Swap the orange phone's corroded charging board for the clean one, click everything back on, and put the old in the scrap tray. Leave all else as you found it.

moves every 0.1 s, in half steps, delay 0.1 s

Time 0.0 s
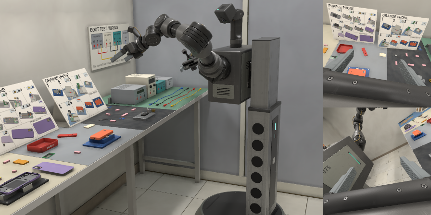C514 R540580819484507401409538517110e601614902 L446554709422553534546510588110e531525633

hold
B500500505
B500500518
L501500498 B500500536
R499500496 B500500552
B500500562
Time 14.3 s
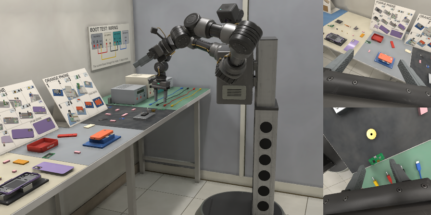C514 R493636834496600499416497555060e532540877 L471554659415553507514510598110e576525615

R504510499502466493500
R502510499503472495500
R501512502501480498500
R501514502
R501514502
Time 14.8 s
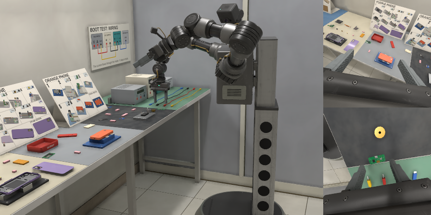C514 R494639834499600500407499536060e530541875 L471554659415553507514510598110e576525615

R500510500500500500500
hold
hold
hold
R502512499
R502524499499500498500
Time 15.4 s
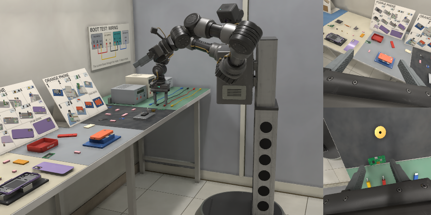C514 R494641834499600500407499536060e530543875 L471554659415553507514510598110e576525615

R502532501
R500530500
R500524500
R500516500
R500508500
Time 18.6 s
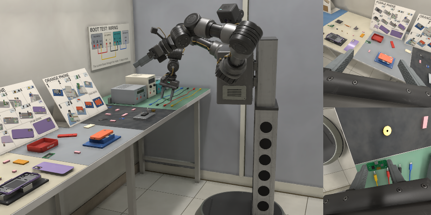C514 R503631830476596511410474534048e532532872 L471554658415553507514510598110e576525615

hold
hold
hold
B500500502
B500500508
B500500518
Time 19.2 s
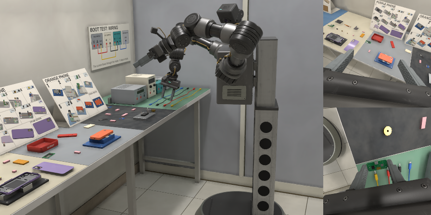C514 R503631829475596511410473533048e531532871 L471554658415553507514510599110e577525614

B500500528
L501500498 B500500536
L503500497 B500500544
R499500498 B500500552
B500500559
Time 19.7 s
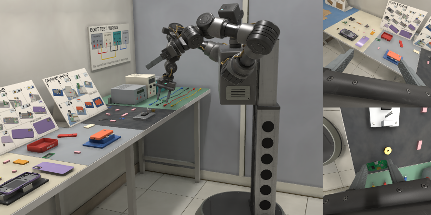C514 R495631816474596508406473522048e520532863 L484554642415553496502510600110e592525612

B500500565
L501500498 B500500571
B500500576
B500500580
B500500582
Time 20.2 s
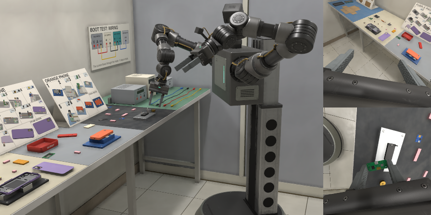C514 R484631786473596502404473498048e497532838 L518554614419553475477510597110e628526613

B500500583
R500500500 B500500584
B500500584
B500500584
B500500581
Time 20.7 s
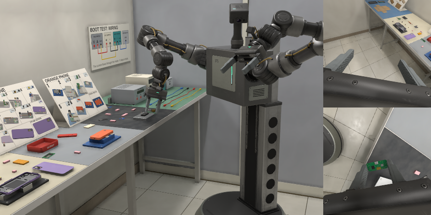C514 R482631743474596493410473466048e476532793 L570554593431553450446510584110e679526630

B500500577
B500500571
B500500566
B500500562
B500500554
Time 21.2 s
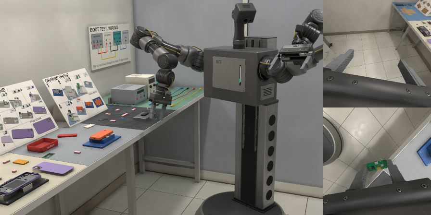C514 R489631714476596487421473446048e471532764 L610554589445553435428510569110e705526648

B500500546
L498500501 B500500537
R499500502 L496498501 B500500529
L496498501 B500500520
R499500502 B500500511
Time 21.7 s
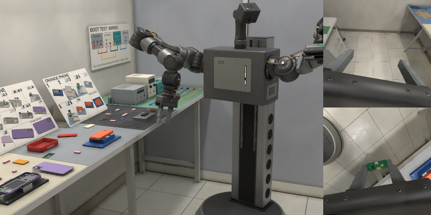C514 R497631697478596483430473434048e472532741 L636554591456553427418510557110e722526666

R499500502 L496500501 B502500504
B508500500
B518500499
L497502495 B528500499
B537500500
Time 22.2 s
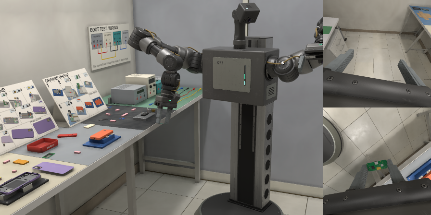C514 R493631691478596483430472434048e468532735 L632554587456552427418510556110e718525661

B545500500
B553500500
B559500499
B564500499
B567500500
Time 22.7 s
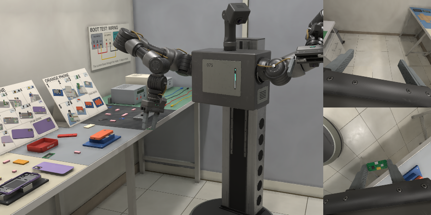C514 R475631669479596483430473434048e450532713 L614554564456553427418510556110e700525639

B571500500
B572500500
B570500500
B569500500
B567500500
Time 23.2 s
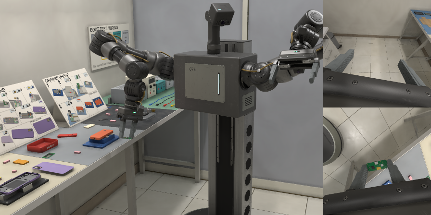C514 R453631643479596483430473434048e431532690 L592554538456553427418510556110e681525617

B563500500
B557500500
B551500500
B543500500
B535500500
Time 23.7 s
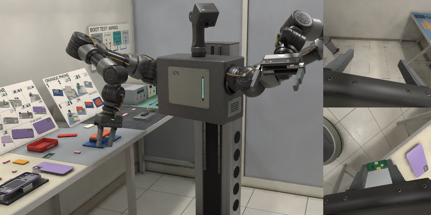C514 R434631620479596483430473434048e411532666 L573554514456553427418510556110e661525592

B525500500
B515500500
B506500499
B501500495
B499500487
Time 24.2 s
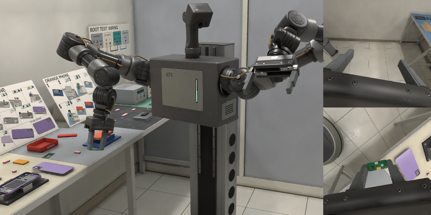C514 R428631613479596483430473434048e403532657 L566554507456553427418510557110e653525582

B499500478
R496502501 B500500469
L496500499 B500500462
L496500501 B500500454
B500500447
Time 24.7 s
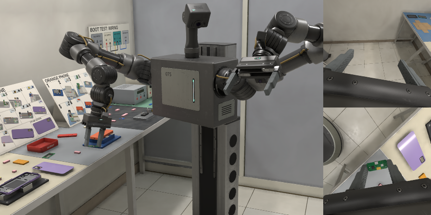C514 R422631625477596485423473442048e402532669 L549554505449553432424510565110e645525573

L499498502 B500500440
R498500501 B500500434
R499500502 B500500428
L498500501 B500500424
B500500420
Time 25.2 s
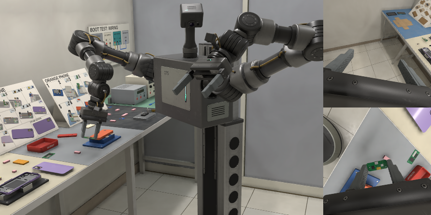C514 R413631658474596492411473464048e406532708 L504554509433553448444510582110e612525548

B500500419
B500500415
B500500415
B500500414
L501498502 B500500415
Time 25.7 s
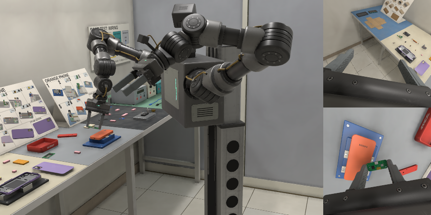C514 R414631696473596500404473493048e422532746 L455554527420553471472510595110e570525531

B500500417
B500500419
B500500424
B500500427
B500500434
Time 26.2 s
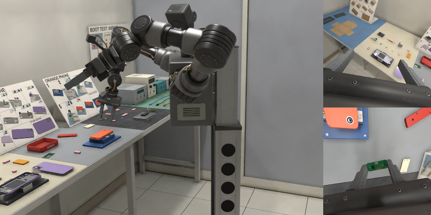C514 R424631728474596507406473518048e443532772 L420554554415553493498510600110e535525528

L502500499 B500500439
B500500446
L501500498 B500500452
B500500460
R499500498 B500500468
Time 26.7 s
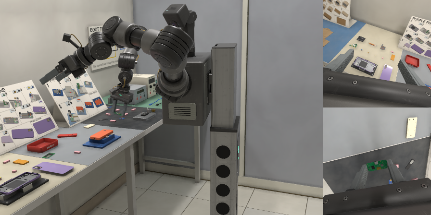C514 R438631751476596512411473537048e466532790 L398554581416553510518510598110e504525532

L501500498 B500500476
B500500486
R499498498 L503500497
hold
hold
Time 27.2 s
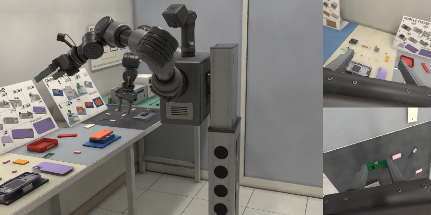C514 R442631756476596514414473542048e475532795 L393554589416553515524510597110e494525535

hold
hold
R491498490499500498500 L498518501503502497464
R479494477497500497500 L498540499509506494500
R461494457496500493500 L495570503513512488500
R447494442495498491500 L490592515516518483500
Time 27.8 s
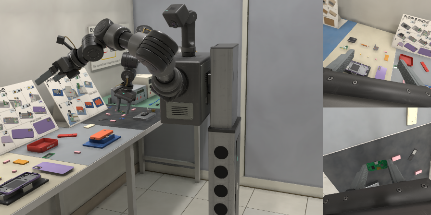C514 R440630753478597513413475543048e472532791 L393559589418554520527505596093e491534531

R436500430495498489500 L490602540518526481500
R430504426493498489500 L491602560516530483500
R430512426491500490500 L496590578515532486500
R431518428491500490500e456524423 L500582593511536487500
R433528427493498489500 L504570600509538489500
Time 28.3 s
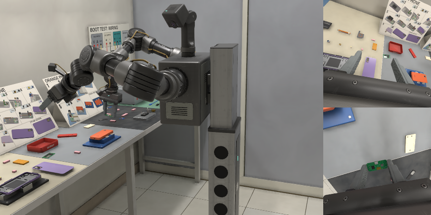C514 R423631735488599507411486543048e460537774 L391584603435561546549487586074e477553528

R433536427493498489500 L507562604506540490500
R443546435493498489500 L514554604504540493500
R456552452494498491500 L518546605503540495500
R474550472494500493500 L525538607499540496500
R489542489495500495500 L529530606498540499500
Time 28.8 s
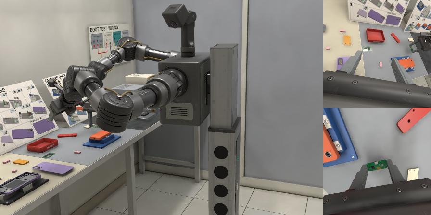C514 R408642718498600501409498542048e452549755 L394599629460562568575479563074e452580538

R497530497 L534528603496540499500
R502520499 L536526596494540502500e427530567
R502510499 L538524587492540502500e437506558
R501506502500500500514 L540522578490538503500e442488555
R501504502500500500510 L539520568491536505500e451482548
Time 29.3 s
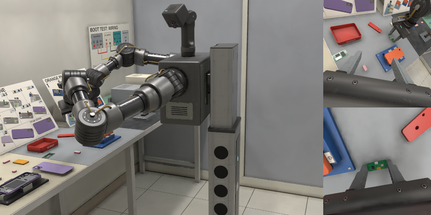C514 R408648717500600500409500542048e451553754 L402606654486566574593482533074e433587555

L536516557491532505500e457484547
L527514540493524504500e467492540
L518510528494516502500e477492529
L510506514496508501500
hold
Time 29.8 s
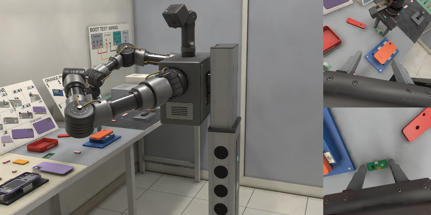C514 R408648718500600500409500542058e451553754 L410610666500571571598487513074e425584564

hold
hold
L498498501
R500500500 L499500502
R500490500 L504502507497504503500
R502474501 L510508514495510503500e486490518
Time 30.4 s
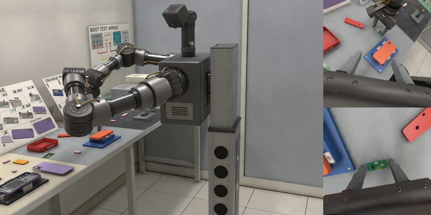C514 R408648718500600500409500542058e451552754 L410610667501571570599488512074e425584564

R511452503496500501500 L517512526489516505500e475476532
R524438504491500505507 L522518535485520506500e466470549
R550438507485500506500 L527522545482526509500e459462563
R572448514481500507500 L530524550480528510500e459454571
R589460515481500507500 L532528549480530510500e459452577
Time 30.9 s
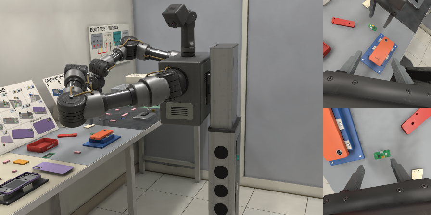C514 R415636718497600492409500542065e455544764 L415615675508579561600494496074e418579573

R593468516481500507500 L531528547480528510500e466450580
R595478516483500507500 L528532544480528510500e471446583
R593482516483500507500 L526532541480528510500e475444583
R585490514485500506500 L522536535480528510500e481454584
R573492511487500506500 L518536528482526509500e488468578
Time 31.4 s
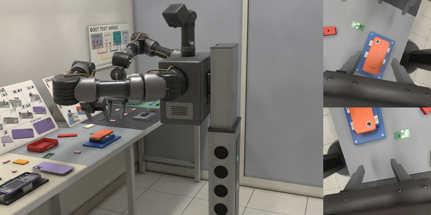C514 R440628723488596476409499542065e469541794 L423624687514590540595499469074e409563599

R556496508490500503500 L510534516486522508500e493478560
R538498504492500502500 L505530505489516507500e495484536
R519500501 L502524499e499492519
L502518499498502501500
L500508500
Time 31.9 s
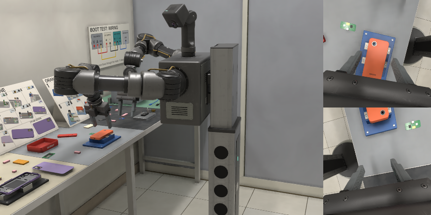C514 R449628725486595471409500542065e474542801 L425631690514594531591500458074e408560608

R500500500
hold
hold
L499512498
L499522498
L499528498
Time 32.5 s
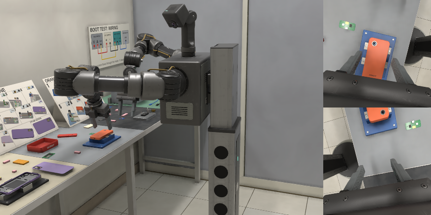C514 R449628725486595471409500542065e475542801 L424634690514594531591500458074e407562608

L499526498
L500522500
L500514500
L500508500
L500504500
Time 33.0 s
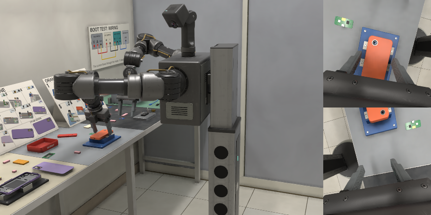C514 R449628725486595471409500542065e474542801 L424639689515594531591500458074e407565608

L500502500
hold
L500500500500498500466
hold
hold
hold
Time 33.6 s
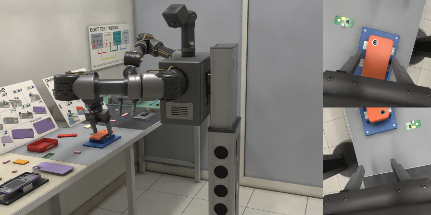C514 R449628725486595471409500542065e474542801 L424639689514594531591500458073e407565608

hold
L500500500
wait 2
L500496500
L500494500
L500490500
L500486500
L502484499
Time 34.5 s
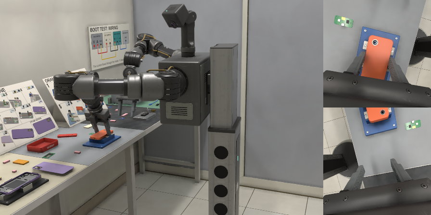C514 R449628725486595471409500542065e474542801 L424638690514594531591500458057e407565608

L502484499
L500480500
L499476498
L500478500
L502482499
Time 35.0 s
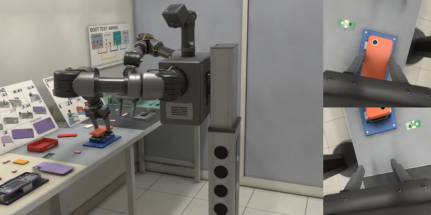C514 R449628725486595471409500542065e474542801 L424633689514594531591500458057e407561608

L502490499
L500496500
hold
hold
R492498488 L498496486
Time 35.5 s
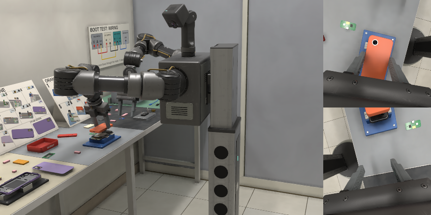C514 R449628725486595471409500542065e474542801 L424631689514594531591500458057e407560608

R484496471 L494494469
R470496452 L489492445
R460494436 L488494425
R451494424 L486496409
R446492415498500501500e453494419 L483502399e531498399
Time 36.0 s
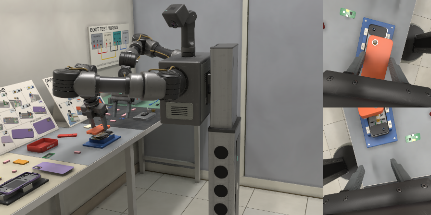C514 R441627712487595471409500542065e466542788 L422629674514594531591500458057e411560592

R445494411e458492412 L483508397
R445494413e462498413 L483514399
R445498411e464506412 L483524399
R444500414e468510411 L484534403
R447506417499500502500e473512414 L485544415
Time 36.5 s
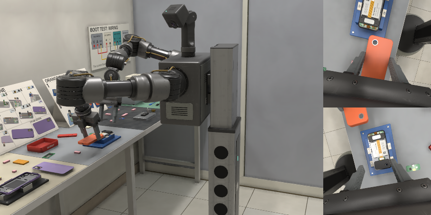C514 R426626689487595470409501542065e456542765 L417634648514594531591500458057e422563567

R451512424 L489552435
R464522443 L493548460
R478530466 L497540482
R491526488 L501528496
R498518499 L500518500
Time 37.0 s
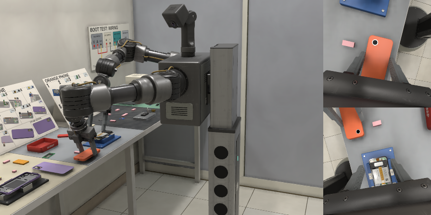C514 R418631676486594470409500542065e452546752 L416645638514594531591500458057e426568560

R501508502 L501510502
L500506500500500500517
hold
hold
L501500502
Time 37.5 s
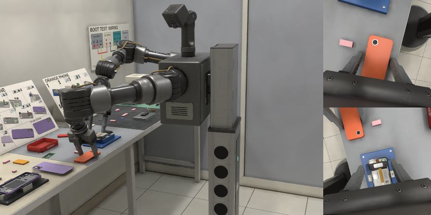C514 R418633676486594469409500542065e451548751 L416647638514594531591500458074e426570560

hold
hold
hold
R500512500 L500488500
R498524499498500501500 L500474500
R499526498 L498458499
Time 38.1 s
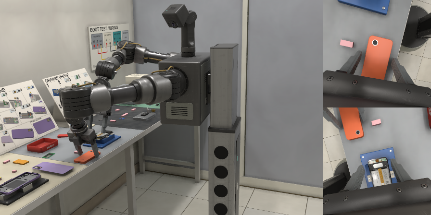C514 R418635676486594469409500542065e451550751 L416645638514594531591500458074e426569560

R500518500 L495448495498500501460
R500512500 L490444492496500501460
R500508500500500500470 L485448490496500501460e502460499
L482462488496500501500e502460501
L485474490498502501460e502472501
